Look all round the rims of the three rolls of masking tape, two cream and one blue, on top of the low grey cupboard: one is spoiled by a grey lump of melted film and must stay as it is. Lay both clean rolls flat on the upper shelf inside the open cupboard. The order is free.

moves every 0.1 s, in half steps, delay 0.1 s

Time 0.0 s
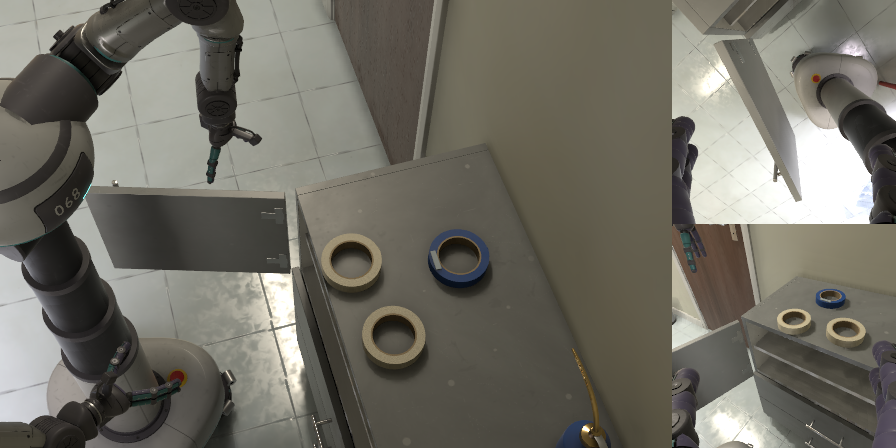C559 R433813376560532573578498437083t500450596i508549597m492549597e372757338 L454826476500600500451500413083t500550596i508451597m492451597e454727477

hold
L510494500498500494500t500496500i500504500m500504500
L526486498494498489500t500493500i500507500m500507500
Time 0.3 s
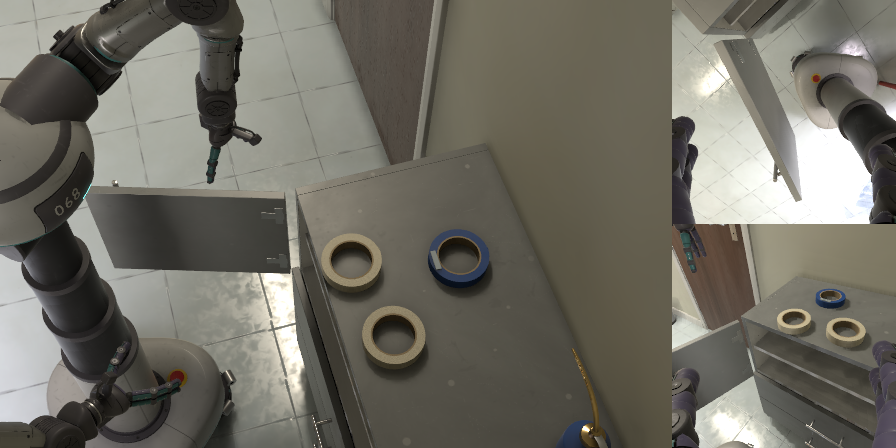C559 R433813376560532573578498437083t500450596i508549597m492549597e372757338 L454826476500600500451500413083t500550596i508451597m492451597e454727477

L546478497490496480500t500490500i500510500m500510500
L563472497486494473500t500489500i500511500m500511500
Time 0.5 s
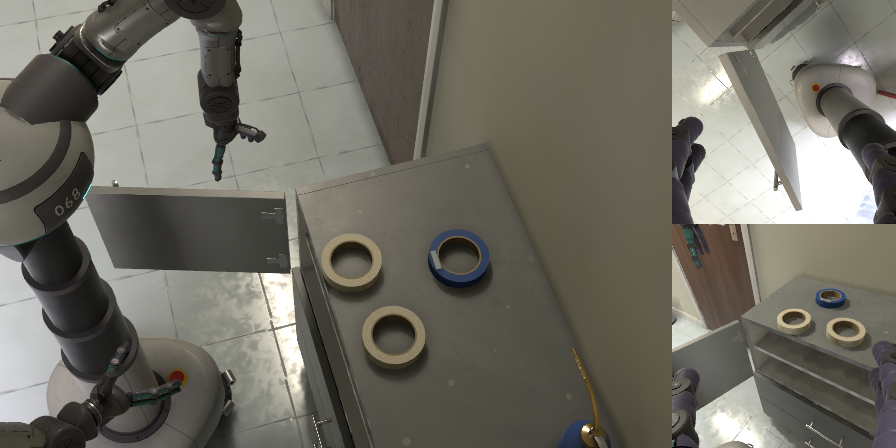C559 R433813376560532573578498437083t500450596i508549597m492549597e372757338 L458824475505600497452500412078t500545596i508456597m492456597e453726478

L572466495484494467500t500491500i500511500m500511500
L574464494484494467500t500492500i500504500m500504500
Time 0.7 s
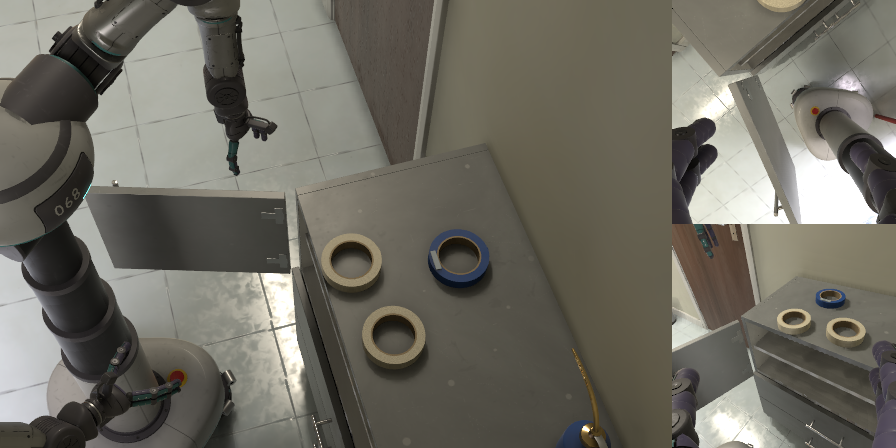C559 R433813376560532574578498437083t500450596i508549597m492549597e372757338 L465821475517598492454501411065t500539596i508462597m492462597e451724482

L576466494484494467500i500504500m500504500
L576466494484494467500t500499501i500504500m500504500
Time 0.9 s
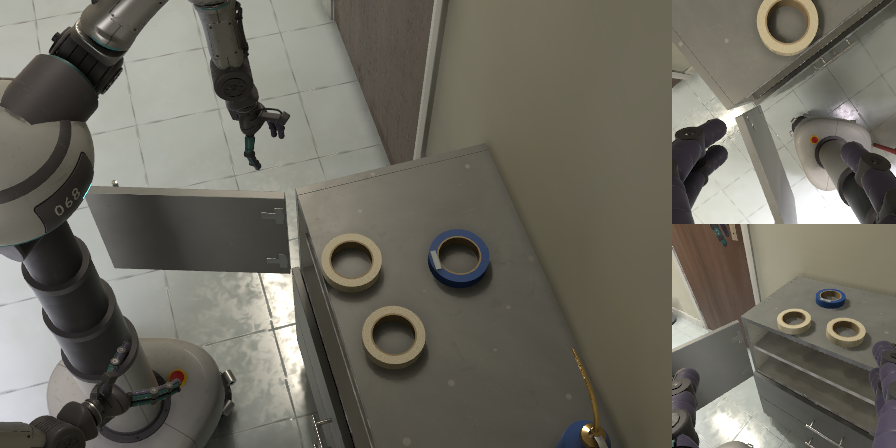C559 R433813376560532574578498437083t500450596i508549597m492549597e372757338 L474817474529595487456501410057t500534596i508466597m492466597e449723487

L576466494485494464500t500484499i500517498m500517498
L575466495485494464500t500503500i500502500m500502500
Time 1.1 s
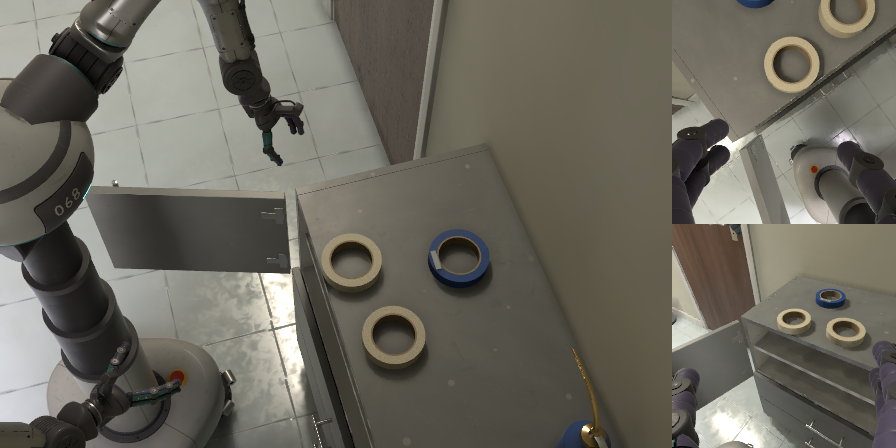C559 R433813376560532574578498437083t500450596i508549597m492549597e372757338 L480814473538591483458501409055t500533597i508467597m492467597e448723492

L575466495484494467500t500501499i500498500m500498500
L574466494483494468500t500506499
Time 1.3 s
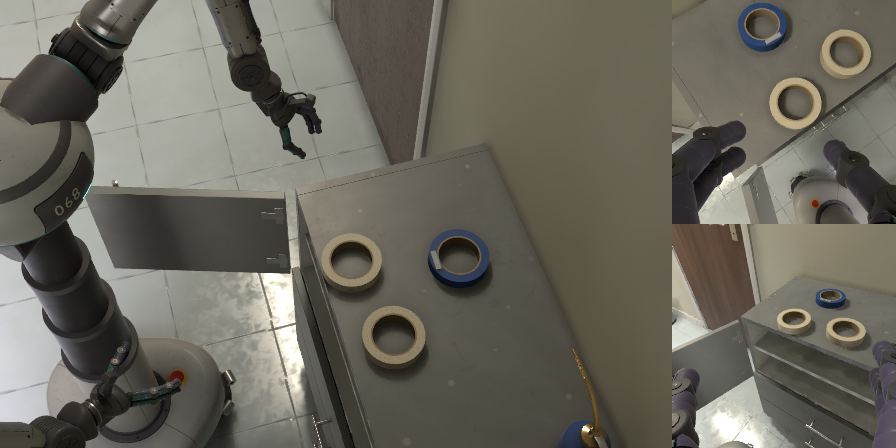C559 R433813376560532574578498437083t500450596i508549597m492549597e372757338 L490810473553582479460501408043t500528597i508474597m492474597e447724496

L562472495486494473500
L546478497491496479500
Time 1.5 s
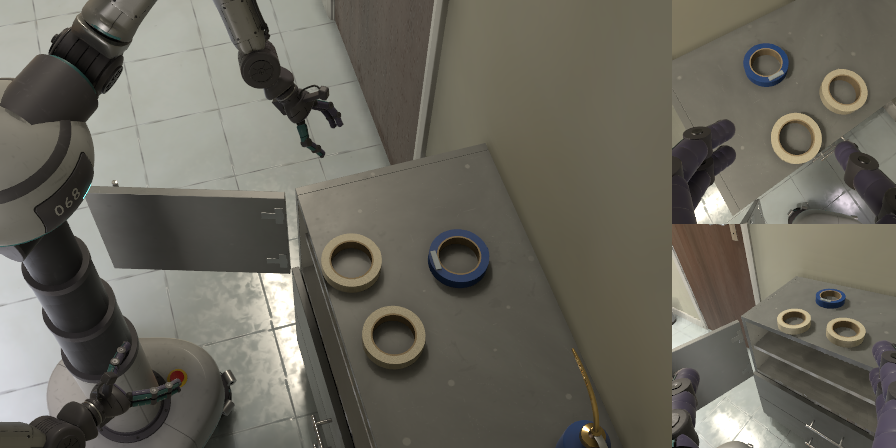C559 R433813376560532574578498437083t500450596i508549597m492549597e372757338 L498806472562574475463500407051t500532596i508470597m492470597e447727500

L528486496495498486500
hold
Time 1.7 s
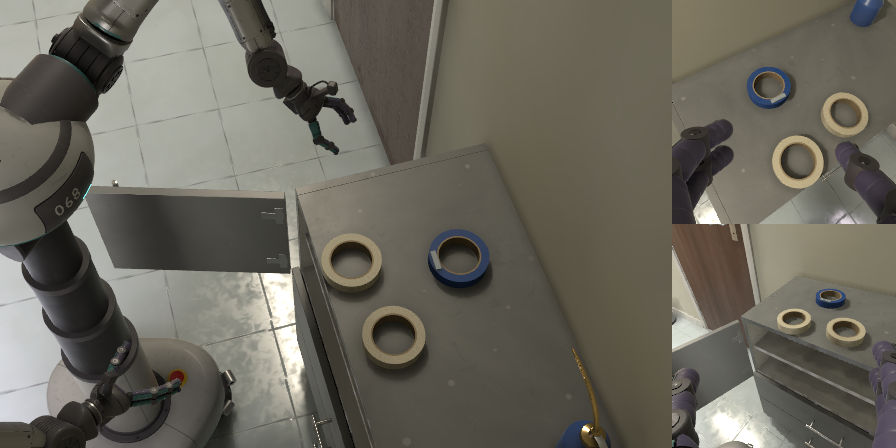C559 R433813376560532573578498437083t500450596i508549597m492549597e372757338 L503804472567569474464500407052t500532596i508469597m492469597e448729502

hold
L498500501
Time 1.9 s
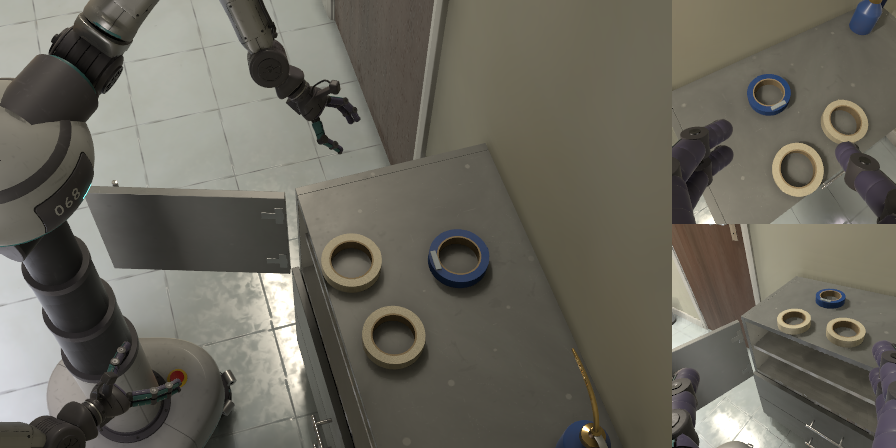C559 R433813376560532573578498437083t500450596i508549597m492549597e372757338 L503804472568568474464500407052t500532596i508469597m492469597e448729503

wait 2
R500504500 L500506500
R500514500e500514500 L500514500e500514497
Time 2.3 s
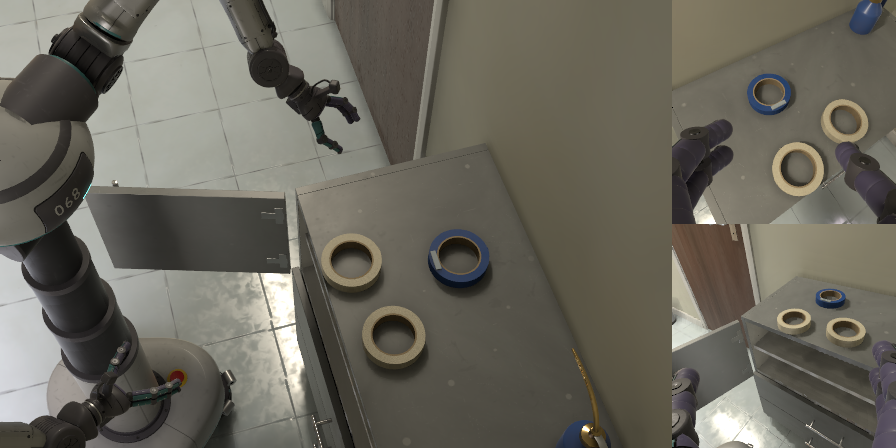C559 R433813376560532573578498437083t500450596i508549597m492549597e372757338 L503804472568568474464500407052t500532596i508469597m492469597e448729503

R500524500e498524501 L500524500e498524497
R498532501e497534500 L500532500e499532498
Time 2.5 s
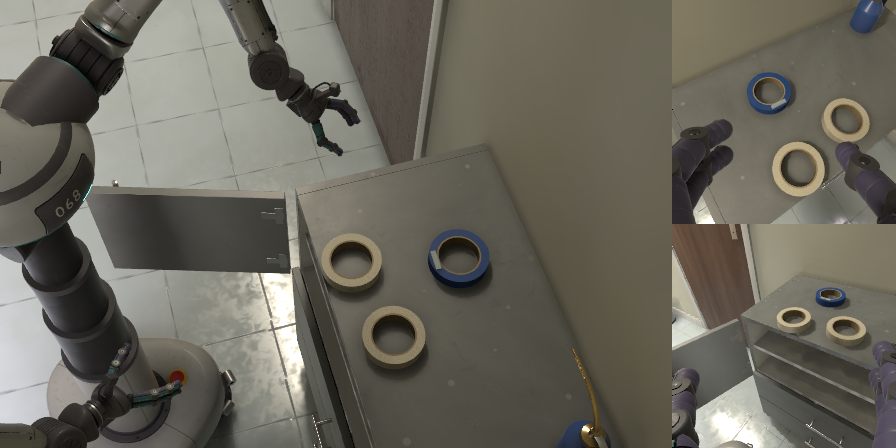C559 R433815376560532573578498437083t500450596i508549597m492549597e372758338 L503806472568568474464500407052t500532596i508469597m492469597e448731503

R498538501e500540500 L500540500e503538500
R500548500e503546500 L500548500e504546502
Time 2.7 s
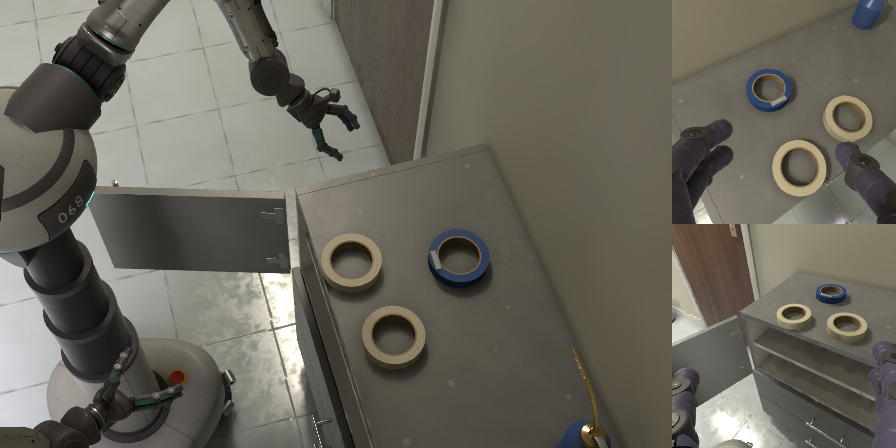C559 R433818376560532573578498437083t500450596i508549597m492549597e372762338 L503809472568568474464500407052t500532596i508469597m492469597e448734503

R500552500e504550499 L500552500e504550502
R500546500e502546499 L498546501e501546502
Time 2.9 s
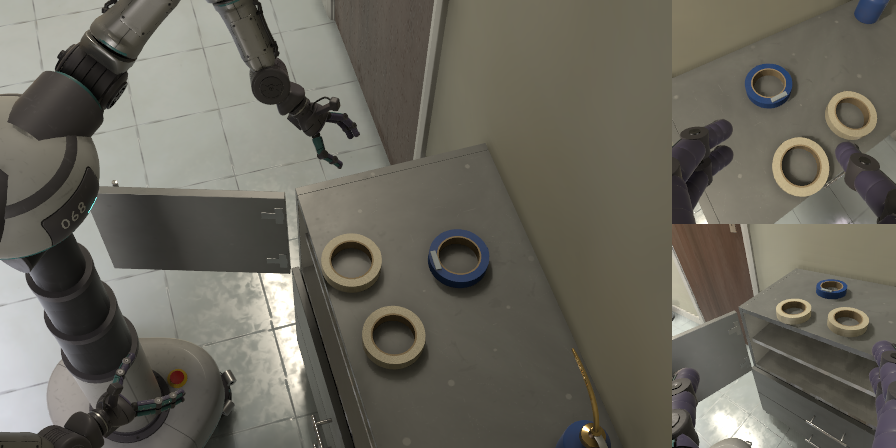C559 R433825376560532573578498437083t500450596i508549597m492549597e372767338 L503815472568568474464500407052t500532596i508469597m492469597e449739503

R500540500e500542500 L498540501e500542500
R500540500e500540500 L500540500e500540500
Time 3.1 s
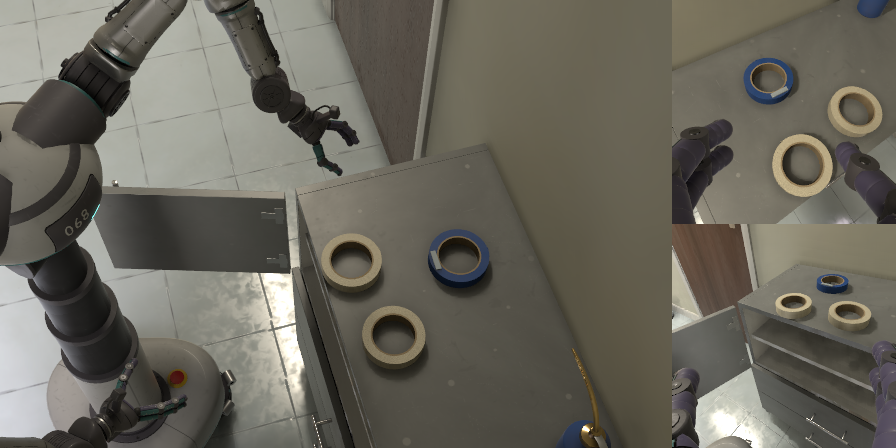C559 R433829376560532574578498437083t500450596i508549597m492549597e373772338 L503820472568568474464500407052t500532596i508469597m492469597e449744503

R498542501e500542500 L500542500e500542500
R498544501e500544500 L500544500e500544500
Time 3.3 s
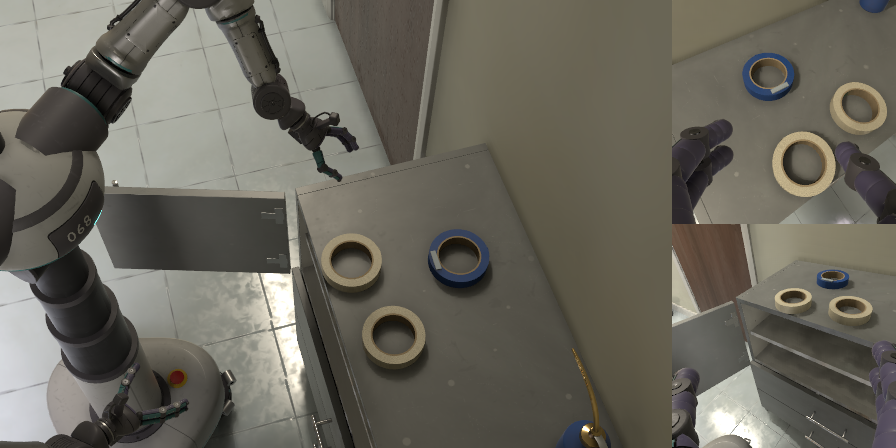C559 R433834376560532573578498437083t500450596i508549597m492549597e373776338 L503825472568568474464500407052t500532596i508469597m492469597e449749503

R500544500e500544500 L500544500e500544500
R500542500e500542500 L500540500e500542500
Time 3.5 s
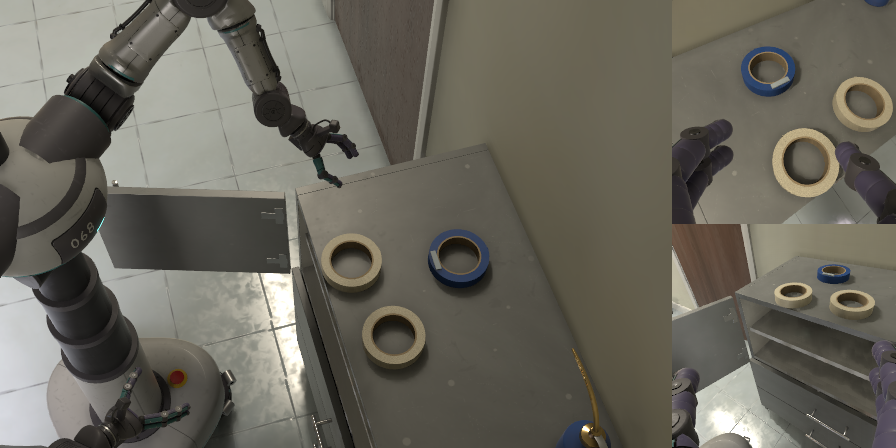C559 R433839376560532573578498437083t500450596i508549597m492549597e373781338 L503830472568568474464500407052t500532596i508469597m492469597e449754503

R500538500e500540500 L498538501e498538501
R500536500e498538501 L498538501e500538500
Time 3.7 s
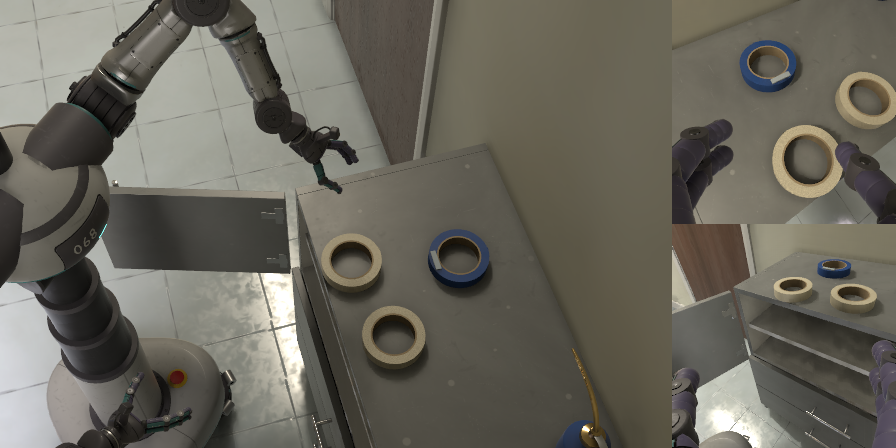C559 R433843376560532573578498437083t500450596i508549597m492549597e373786338 L503834472568568474464500407052t500532596i508469597m492469597e449758503

R500536500e500538500 L500538500e500538500
R500538500e500538500 L500536500e499538498
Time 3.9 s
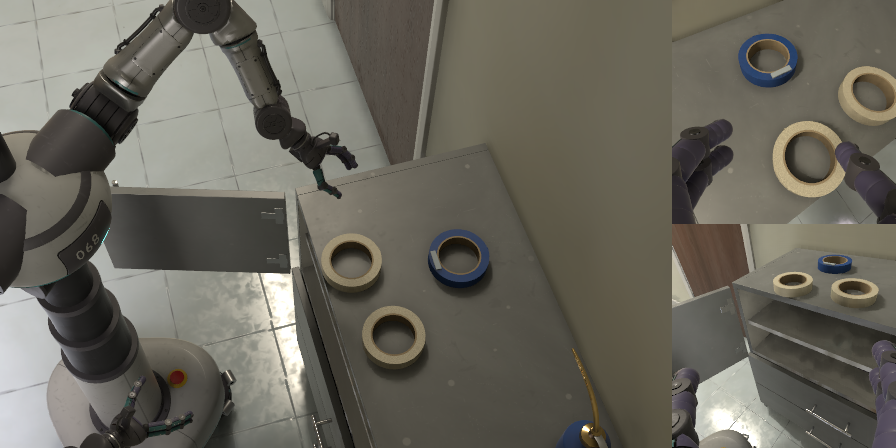C559 R433847376560532573578498437083t500450596i508549597m492549597e372790338 L503838472568568474464500407052t500532596i508469597m492469597e449762503

R500540500e500540500 L500540500e500540500
R498540501e500540500 L500540500e500540500
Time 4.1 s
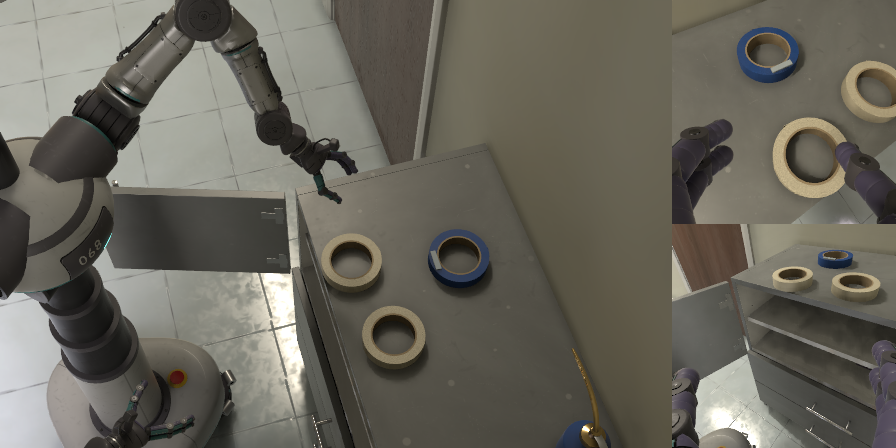C559 R433851376560532573578498437083t500450596i508549597m492549597e373794338 L503842472568568474464500407052t500532596i508469597m492469597e449766503

R498540501e500540500 L500540500e500542500
R500540500e500542500 L500540500e500542500
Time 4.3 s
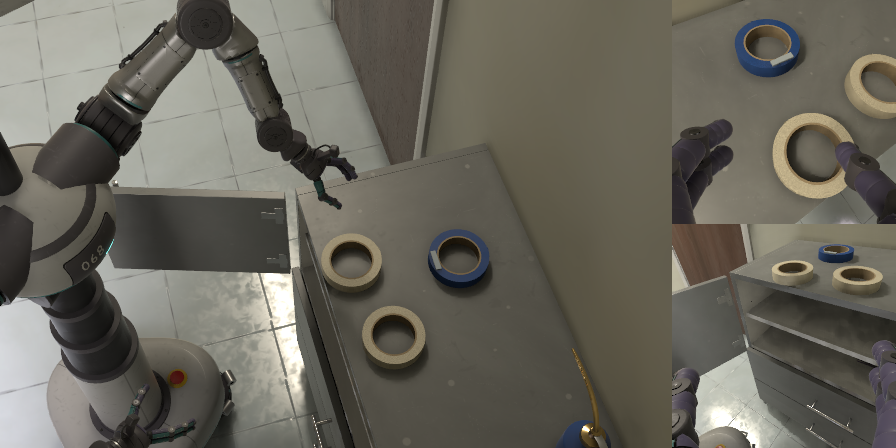C559 R433856376560532573578498437083t500450596i508549597m492549597e373798338 L503847472568568474464500407052t500532596i508469597m492469597e449771503

R500540500e500542500 L500540500e500540500
R500540500e500540500 L500538500e500540500
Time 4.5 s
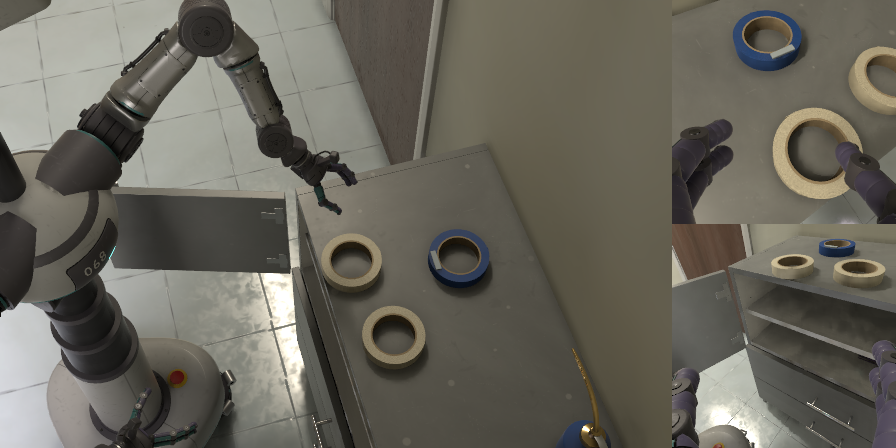C559 R433860376560532574578498437083t500450596i508549597m492549597e373803338 L503851472568568474464500407052t500532596i508469597m492469597e449775503

R500540500e500540500 L498538501e500540500
R500538500e500538500 L498538501e500540500
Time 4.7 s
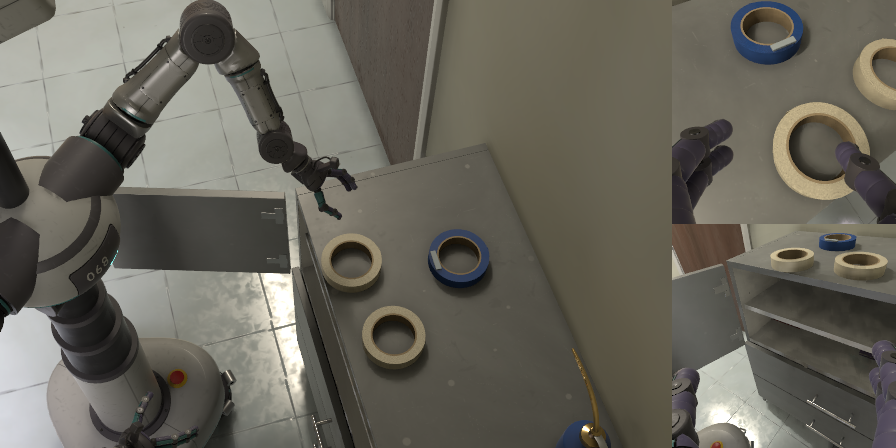C559 R433865376560532573578498437083t500450596i508549597m492549597e373807338 L503855472568568474464500407052t500532596i508469597m492469597e449780503

R499538498e500538500 L500538500e500540500
R500540500e500540500 L500540500e500540500
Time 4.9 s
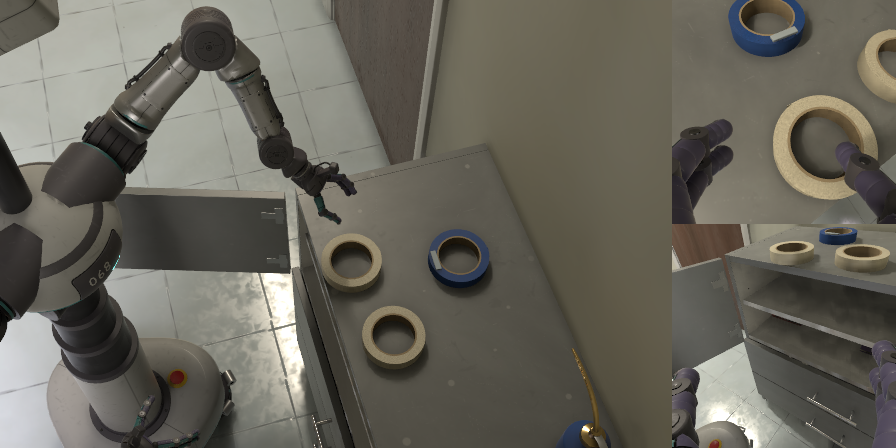C559 R433869376560532573578498437083t500450596i508549597m492549597e373811338 L503859472568568474464500407052t500532596i508469597m492469597e449784503

R500536500e498538501 L500538500e499538498
R498528501e496532501 L500530500e493532498
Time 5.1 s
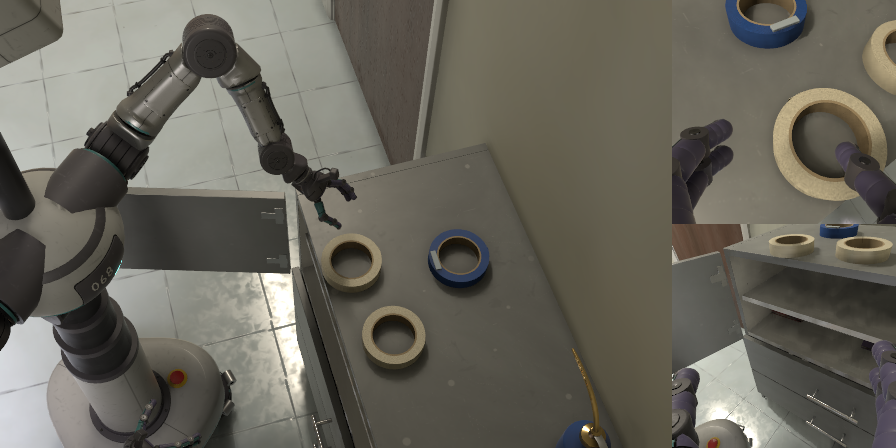C559 R433873376560532574578498437083t500450596i508549597m492549597e373815338 L503864472568568474464500407052t500532596i508469597m492469597e449788503

R498520501e496524501 L499518498e493522498
R500510500 L499510498e497512500
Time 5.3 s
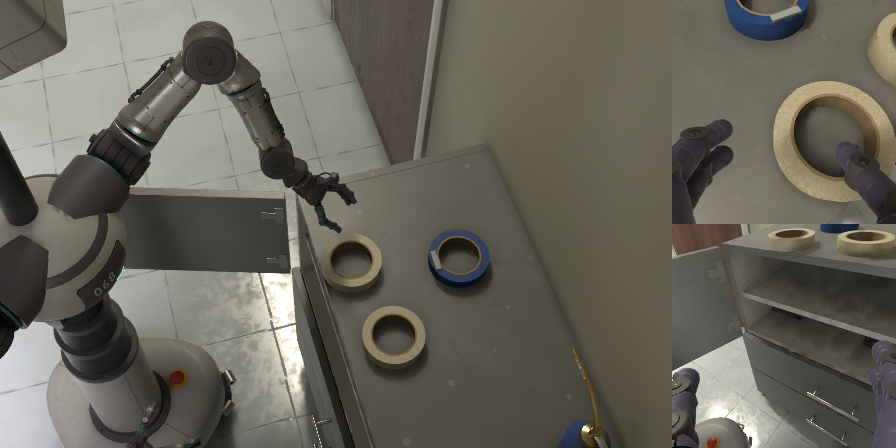C559 R433876376560532573578498437083t500450596i508549597m492549597e372819338 L503867472568568474464500407052t500532596i508469597m492469597e449792503

L500504500e500504500
hold
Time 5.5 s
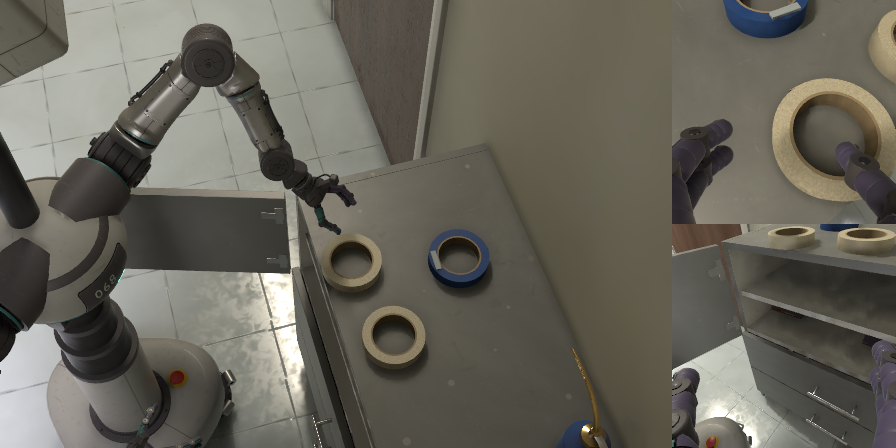C559 R433876376560532573578498437083t500450596i508549597m492549597e372820338 L503867471568568474464500407052t500532596i508469597m492469597e448793503

hold
L500502500499500498500t500499500
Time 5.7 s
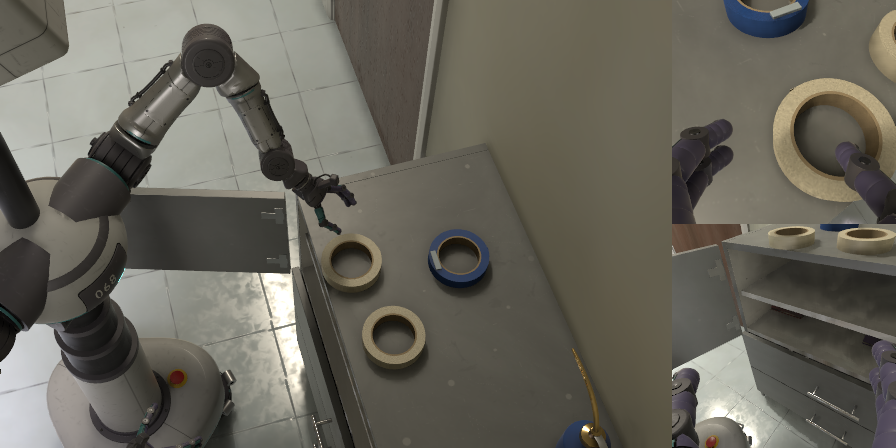C559 R433876376560532573578498437083t500450596i508549597m492549597e372821338 L503867472568568474464500407052t500532596i508469597m492469597e448793503

L508514497498500494500t500495500i500504500m500504500
L518530491497500490500t500494500i500505500m500505500
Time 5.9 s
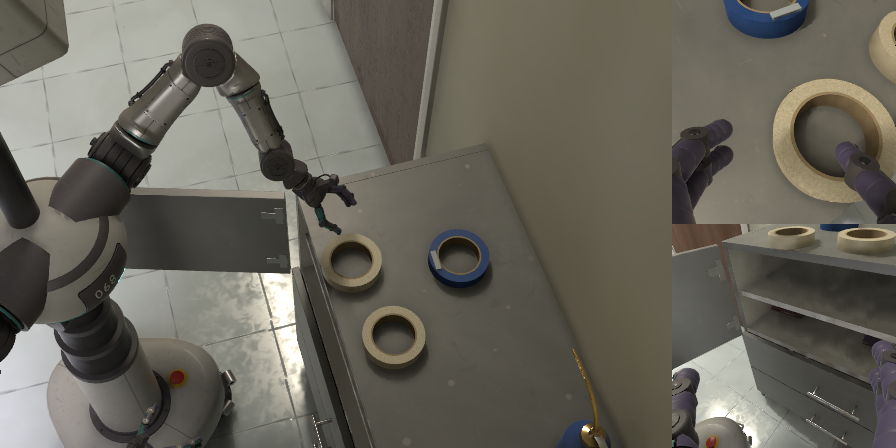C559 R433877376560532573578498437083t500450596i508549597m492549597e372821338 L504868472568568474464500407052t500532596i508469597m492469597e448793503

L529546488493500485500
L531554488492500481500i500505500m500505500
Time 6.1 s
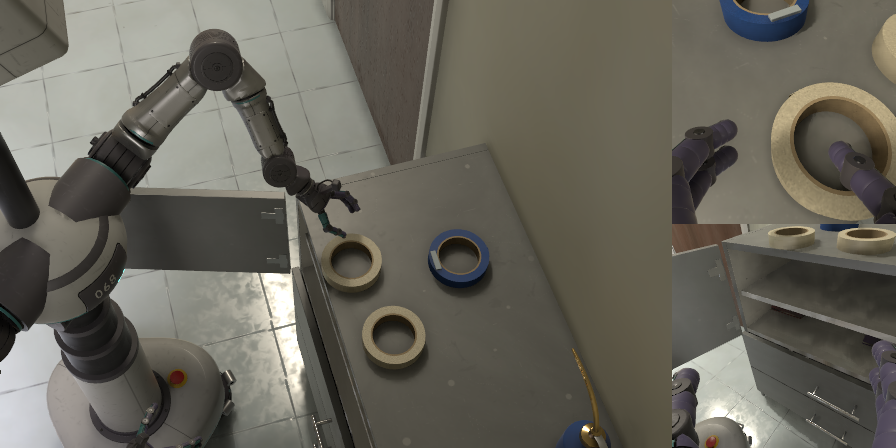C559 R433877376560532573578498437083t500450596i508549597m492549597e372821338 L505870471571565473464500407046t500529596i508471597m492471597e451797504

L525550493495500484500t500496500i500505500m500505500
L516542495497500492500t500495500i500505500m500505500
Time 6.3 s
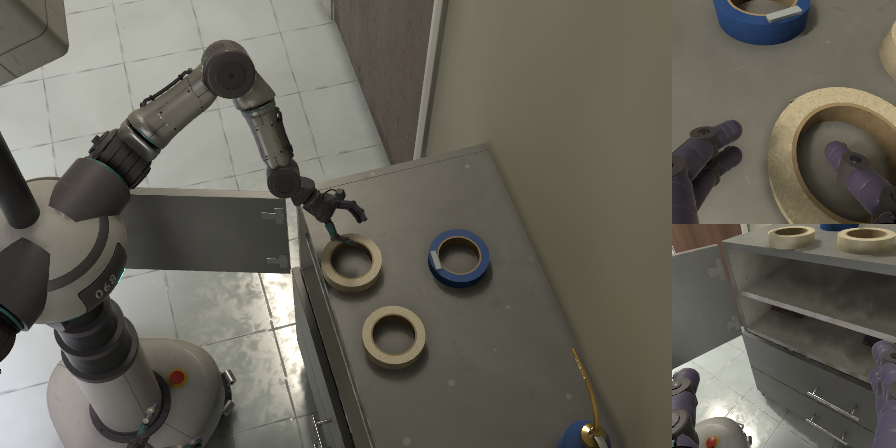C559 R433877376560532573578498437083t500450596i508549597m492549597e372821338 L509876469575559471464500407042t500527596i508474597m492474597e455806506

L509536495498500497500i500505500m500505500
L505530496t500495500i500505500m500505500
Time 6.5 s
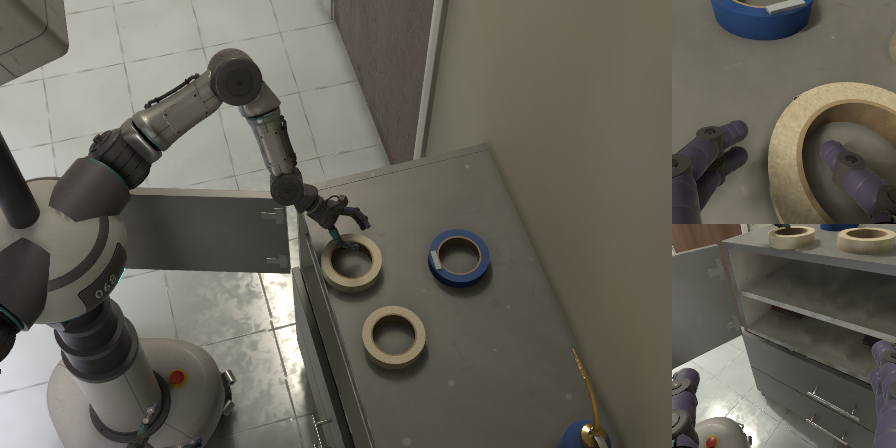C559 R433877376560532573578498437083t500450596i508549597m492549597e372821338 L511882469577556470464500407035t500523596i508477597m492477597e457812507

L502518499t500495500i500505500m500505500
Lt500495500i500505500m500505500
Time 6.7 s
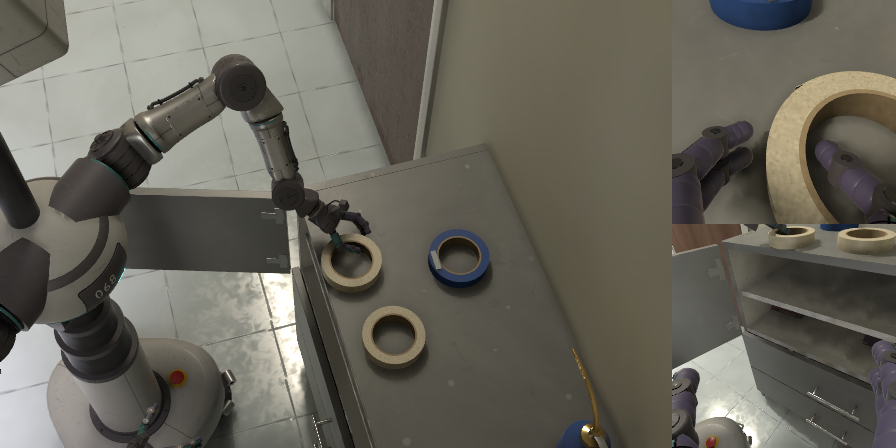C559 R433877376560532573578498437083t500450596i508549597m492549597e372821338 L512885468577556470464500407030t500521596i508480597m492480597e458815507

Lt500495500i500505500m500505500
Lt500495500i500505500m500505500
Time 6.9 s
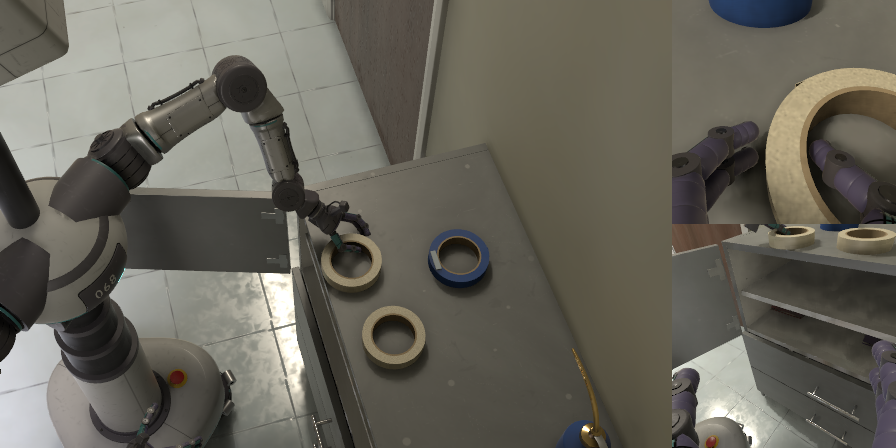C559 R433877376560532573578498437083t500450596i508549597m492549597e372821338 L512885468577556470464500407024t500518596i508483597m492483597e459816506

Lt500495500i500505500m500505500
Lt500495500i500506500m500506500
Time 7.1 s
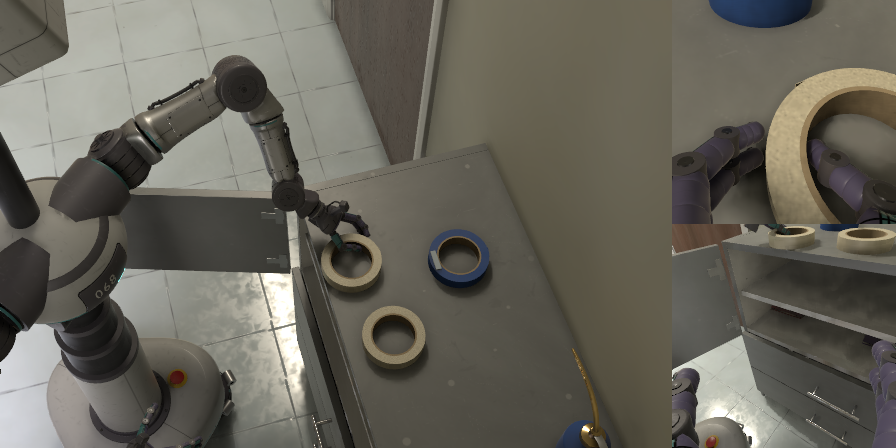C559 R433877376560532573578498437083t500450596i508549597m492549597e372821338 L512885468577556470464500407019t500515596i508485597m492485597e459816506

Lt500495500i500506500m500506500
Lt500499500i500504500m500506500
